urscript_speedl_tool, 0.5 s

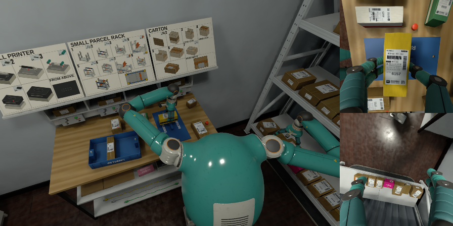R 717 1013 648, 0 100 0, -59 0 80, 126, tips 0 -75 146, 12 74 147, -12 74 147. L -42 938 818, -17 99 -4, -26 0 97, 43, tips 0 30 145, 12 -30 146, -12 -30 146. Base. Camera 1084, -2 74 67, 100 3 0

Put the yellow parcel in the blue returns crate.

speedl(in_tool([0.000, 0.000, 0.000, 0.00, 0.00, 0.00]), a=5) # right
rq_move(0) # right
set_thumb([0.000, 0.000, 0.000]) # right
set_index([0.000, 0.000, 0.000]) # right
set_middle([0.000, 0.000, 0.000]) # right
speedl(in_tool([0.136, -0.026, 0.017, 0.00, 0.00, 0.06]), a=5) # left
rq_move(199) # left
set_thumb([0.000, 0.000, 0.000]) # left
set_index([0.000, 0.000, 0.000]) # left
set_middle([0.000, 0.000, 0.000]) # left
set_base([0.000, 0.000, 0.000])
